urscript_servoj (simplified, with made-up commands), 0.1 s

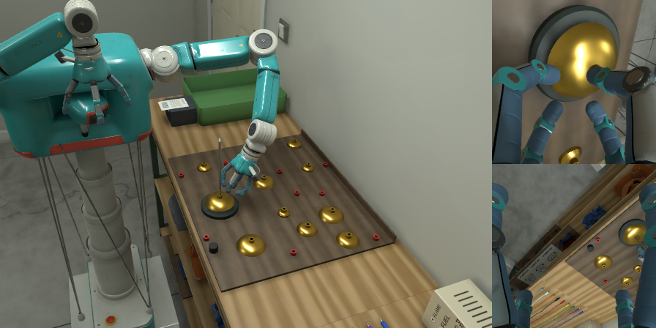R joints 113 16 -50 74 106 -115 0, 351 51 455, 0 0 -100, 0 100 0, 126, tips 0 -73 123, 72 0 123, 0 72 123, -72 0 123. L joints 48 99 -80 113 -59 46 -39, 316 411 81, 0 -45 -89, 72 -62 31, 34, tips 0 24 123, 25 0 123, 0 -24 123, -25 0 123. Torso joints 534. Base. Camera 1363 46 998, -75 29 -60, 34 94 3
right: servoj([1.9685, 0.2791, -0.8699, 1.2876, 1.8509, -2.0094, -0.0053])
right: rq_move(0)
right: set_thumb([0.000, -0.073, 0.123])
right: set_index([0.072, 0.000, 0.123])
right: set_middle([0.000, 0.072, 0.123])
right: set_ring([-0.072, 0.000, 0.123])
left: servoj([0.8333, 1.7225, -1.4038, 1.9755, -1.0368, 0.8020, -0.6797])
left: rq_move(186)
left: set_thumb([0.000, 0.024, 0.123])
left: set_index([0.025, 0.000, 0.123])
left: set_middle([0.000, -0.024, 0.123])
left: set_ring([-0.025, 0.000, 0.123])
set_torso([0.534])
set_base([0.000, 0.000, 0.0000])

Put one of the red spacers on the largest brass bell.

right: servoj([1.9679, 0.2797, -0.8699, 1.2887, 1.8510, -2.0093, -0.0050])
left: servoj([0.8724, 1.7615, -1.4012, 1.9964, -1.1853, 0.8589, -0.5618])
left: rq_move(184)
left: set_thumb([0.000, 0.023, 0.123])
left: set_index([0.024, 0.000, 0.123])
